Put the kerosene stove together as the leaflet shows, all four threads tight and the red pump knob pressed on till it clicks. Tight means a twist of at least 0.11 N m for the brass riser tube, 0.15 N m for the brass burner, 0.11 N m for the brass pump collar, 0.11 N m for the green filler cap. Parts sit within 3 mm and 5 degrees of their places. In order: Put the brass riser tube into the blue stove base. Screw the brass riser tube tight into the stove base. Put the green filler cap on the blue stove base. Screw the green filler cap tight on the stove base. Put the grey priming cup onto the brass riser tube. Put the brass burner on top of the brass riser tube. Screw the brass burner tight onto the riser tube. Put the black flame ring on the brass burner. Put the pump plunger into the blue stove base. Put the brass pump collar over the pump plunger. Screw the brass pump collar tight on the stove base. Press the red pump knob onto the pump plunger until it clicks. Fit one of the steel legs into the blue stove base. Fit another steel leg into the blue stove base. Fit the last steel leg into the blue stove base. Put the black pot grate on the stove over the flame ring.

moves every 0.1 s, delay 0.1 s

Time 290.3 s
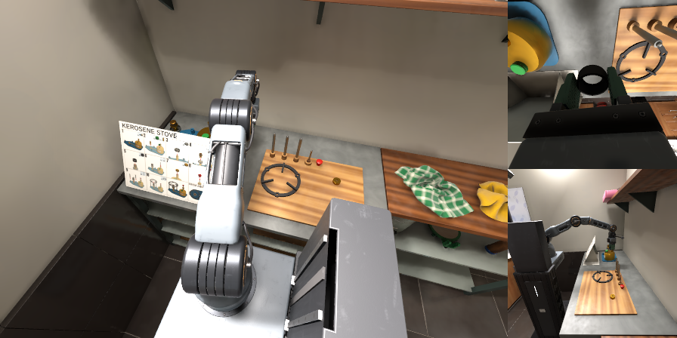C552 R495652433500600500599500487046e485581352 E425552

B572500500
B570500500
B567500500
B565500500
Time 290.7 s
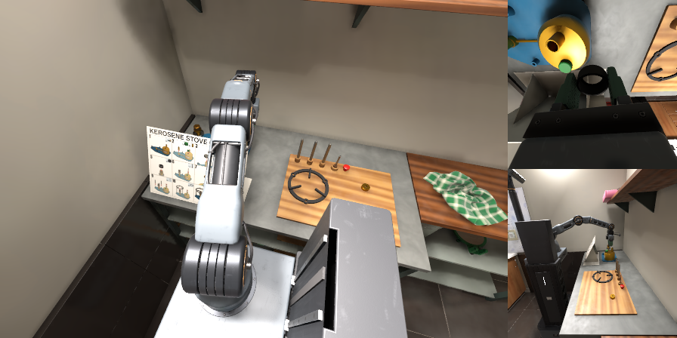C552 R495652433500600500599500487046e485581352 E425552

B561500501
B558500501
B553500500
B549500500
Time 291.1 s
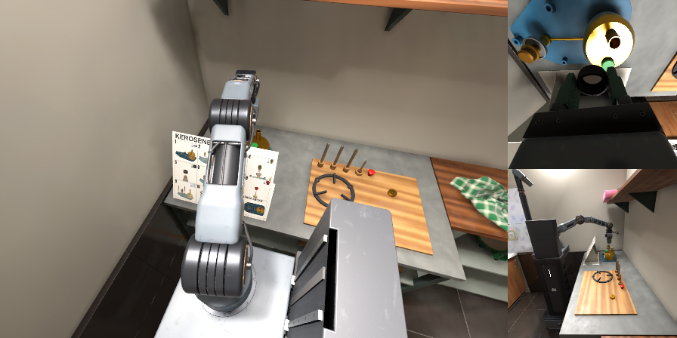C552 R495652433500600500599500487046e486581352 E425552

B544500500
B537500500
B531500500
B525500500
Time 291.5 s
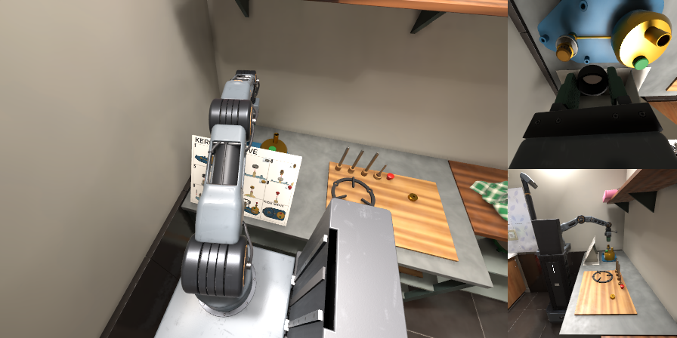C552 R495652433500600500599500487046e487581352 E425552

B518500500
B511500500
R501499499 B505500500
hold
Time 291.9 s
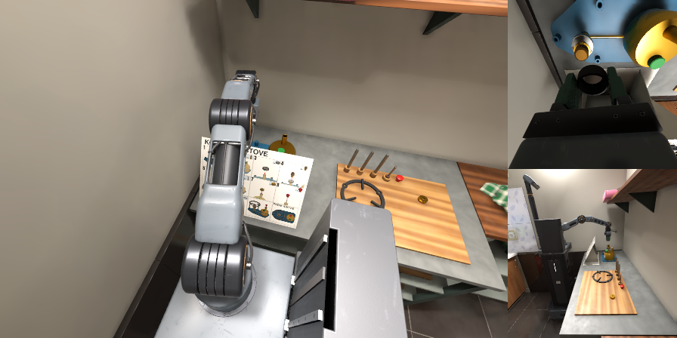C552 R495652433500600500599500487046e489581351 E425552

hold
hold
hold
R499504501
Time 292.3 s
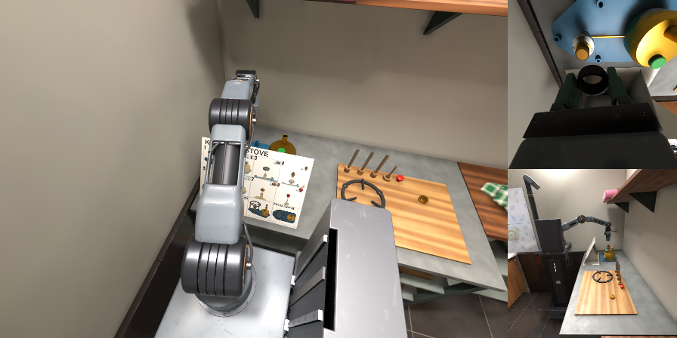C552 R495652433500600500599500487046e489581351 E425552

R497509503
R493515505
R491519505
R492518505
